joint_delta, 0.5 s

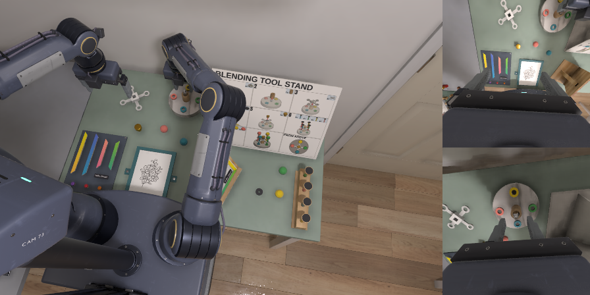R joints -7 65 24 61 -43 71 39, 595 -34 111, -1 0 -100, -1 -100 0, 46. L joints -23 18 0 94 -19 76 28, 426 133 311, 0 0 -100, 0 -100 0, 110. Torso joints 542. Base. Camera -9 -276 1105, 36 6 -93, 17 -99 0

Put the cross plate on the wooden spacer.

R490431531496516580494500 L500500500501500499500500 B500500500
